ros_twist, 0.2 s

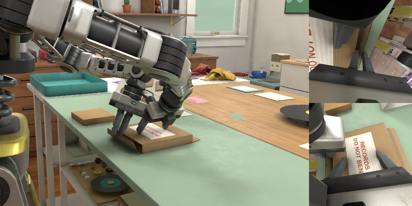R 439 141 46, -14 64 -75, 98 22 0, 90. L 323 155 36, -42 -10 -90, -88 -21 43, 14. Base. Camera 37 -927 402, 35 91 -23, 94 -35 2

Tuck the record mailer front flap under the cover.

right_twist: {linear: {x: 0.000, y: 0.000, z: 0.000}, angular: {x: 0.00, y: 0.00, z: 0.00}}
right_gripper: {position: 0.090}
left_twist: {linear: {x: -0.016, y: -0.003, z: 0.052}, angular: {x: -0.04, y: 0.18, z: 0.00}}
left_gripper: {position: 0.008}
cmd_vel: {linear: {x: 0.000, y: 0.000}, angular: {z: 0.00}}
